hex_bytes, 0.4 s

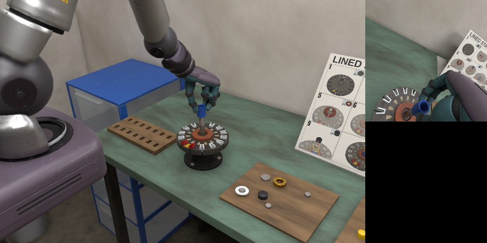R 30 414 829, -1 100 2, 88 0 47, 17, tips 15 28 124, 24 60 126, 6 60 125, -10 42 56, -22 42 51. Base. Camera 592, -3 48 87, 100 6 0

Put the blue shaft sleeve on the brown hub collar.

7F67FC928800800800F9680D8047FE7FD7F27F8800800800800800800800800800800800800
